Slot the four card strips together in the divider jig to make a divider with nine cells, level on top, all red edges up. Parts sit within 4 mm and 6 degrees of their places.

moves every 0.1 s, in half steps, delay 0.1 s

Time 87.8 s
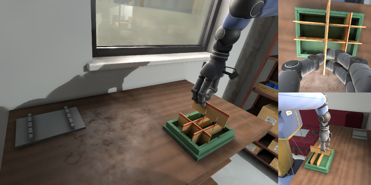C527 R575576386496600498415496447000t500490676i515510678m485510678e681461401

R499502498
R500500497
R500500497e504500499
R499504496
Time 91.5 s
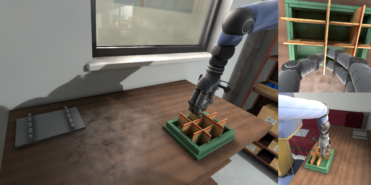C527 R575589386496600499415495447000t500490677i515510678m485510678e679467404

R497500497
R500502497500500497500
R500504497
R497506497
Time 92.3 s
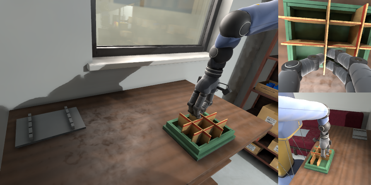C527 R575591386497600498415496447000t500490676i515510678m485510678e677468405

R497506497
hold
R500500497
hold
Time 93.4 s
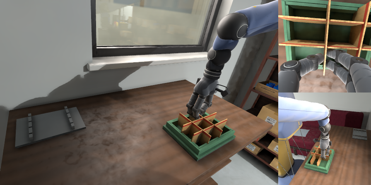C527 R575593386498600498415497447004t500487677i515513678m485513678e675468406

Ri500506500m500506500
Ri500504500
hold
hold
R499494498
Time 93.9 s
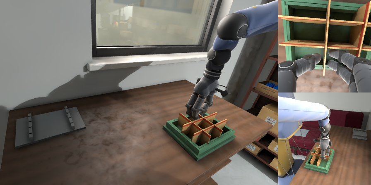C527 R575593386498600498415497447016t500480677i515519678m485519678e675468406

R500490497
R499484496
R499480496
R500476497
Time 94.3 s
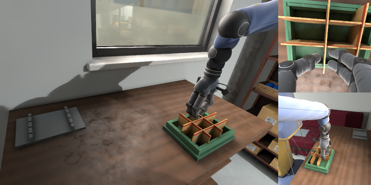C527 R575591386498600498415497447016t500480677i515519678m485519678e676468406

R500474497
R500470497e509486489
R499468498
R499462493t500492500i500508500m500508500
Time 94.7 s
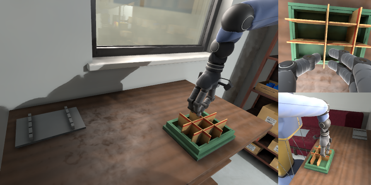C527 R575585386498600498415497447016t500480677i515519678m485519678e678464403

R501452489t500490500i500510500m500510500
R501448483t500493500i500507500m500507500
R503448482502500499500t500489500i500511500m500511500e508472485
R504450480t500495500i500506500m500506500
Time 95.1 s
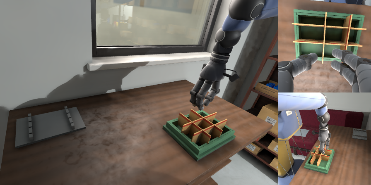C527 R576574384498600499415498447035t500470677i515528678m485528678e680458400

R501450480500500497500t500488500i500513500m500513500
R501454483t500496500i500505500m500505500
R500454484t500489500i500511500m500511500
R502458485t500495500i500504500m500504500
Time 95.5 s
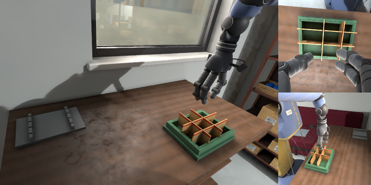C527 R576564380499600499415499447055t500461677i515538678m485538678e681453397

R501460486502500499500t500488500i500512500m500512500e508480485
R501464486t500495500i500505500m500505500
R501466486t500489500i500512500m500512500e507476483
R501470489t500496500i500505500m500505500
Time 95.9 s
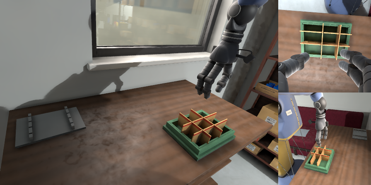C527 R577557378499600500415499447074t500451677i515547679m485547678e682447394

R501474492t500488500i500512500m500512500e507482486
R502478493t500483500i500517500m500517500
R502480493t500476499i500524499m500524499
R499488493t500473500i500522500m500522500
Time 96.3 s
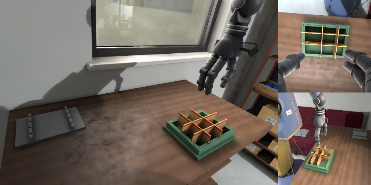C527 R577552377499600500415499447110t500433677i515565679m485565679e683444391

R499492493500500497500t500475499i500521500m500521500
R499494496t500484500
Rt500493500i500510500m500510500
R500496497t500497499i500506499m500506499
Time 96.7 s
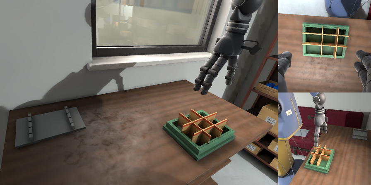C527 R577551376500600500415500447152t500409677i515587679m485587679e682443391

Rt500499500
hold
hold
hold
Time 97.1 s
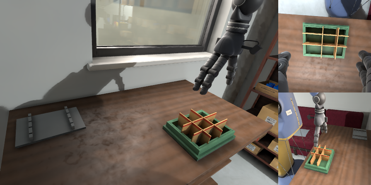C527 R577551376500600500415500447152t500408677i515590678m485590678e682443391

hold
hold
hold
hold
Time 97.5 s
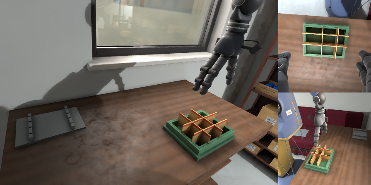C527 R577551376500600500415500447152t500408677i515590678m485590678e682443391

hold
hold
hold
hold
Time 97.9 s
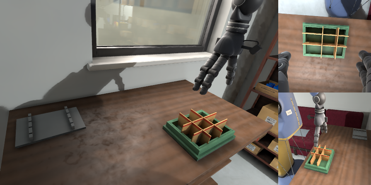C527 R577551376500600500415500447152t500408677i515590678m485590678e682443391

done
